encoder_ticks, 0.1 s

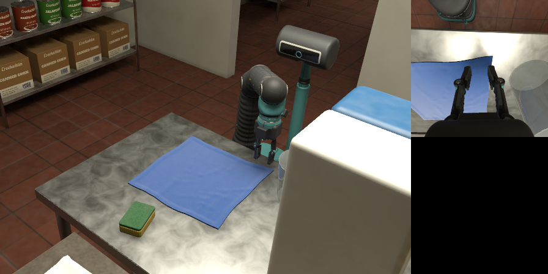R joints -40 2 70 0 108 36, 373 261 954, 0 0 -100, -7 100 0, 34. Torso joints 155. Camera 1377 789 1769, -66 -50 -56, -63 78 4
1595,2073,2840,2047,3281,2452,34,155

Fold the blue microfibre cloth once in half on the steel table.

1594,2066,2858,2047,3267,2451,34,155
